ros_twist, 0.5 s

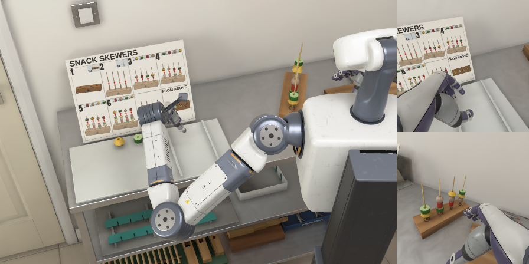R 535 -93 153, -3 48 -88, 94 32 14, 96, tips 15 -12 123, 21 106 124, 4 106 125, -13 107 122, -28 104 102. L 358 473 143, 17 -47 -87, -94 -33 -1, 22, tips 15 -21 125, 15 -73 125, 7 -43 74, -10 -40 66, -21 -39 59. Base. Camera -840 372 1261, 72 3 -69, 2 -100 -1

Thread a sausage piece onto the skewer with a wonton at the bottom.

right_twist: {linear: {x: 0.000, y: 0.000, z: 0.000}, angular: {x: 0.00, y: 0.00, z: 0.00}}
right_gripper: {position: 0.096}
right_thumb: {thumb_x: 0.000, thumb_y: 0.000, thumb_z: 0.000}
right_index: {index_x: 0.000, index_y: 0.000, index_z: 0.000}
right_middle: {middle_x: 0.000, middle_y: 0.000, middle_z: 0.000}
right_ring: {ring_x: 0.000, ring_y: 0.000, ring_z: 0.000}
right_little: {little_x: 0.000, little_y: 0.000, little_z: 0.000}
left_twist: {linear: {x: -0.175, y: 0.088, z: -0.051}, angular: {x: -0.01, y: -0.01, z: 0.19}}
left_gripper: {position: 0.022}
left_thumb: {thumb_x: 0.000, thumb_y: 0.000, thumb_z: 0.000}
left_index: {index_x: 0.000, index_y: 0.000, index_z: 0.000}
left_middle: {middle_x: 0.000, middle_y: 0.000, middle_z: 0.000}
left_ring: {ring_x: 0.000, ring_y: 0.000, ring_z: 0.000}
left_little: {little_x: 0.000, little_y: 0.000, little_z: 0.000}
cmd_vel: {linear: {x: 0.000, y: 0.000}, angular: {z: 0.000}}
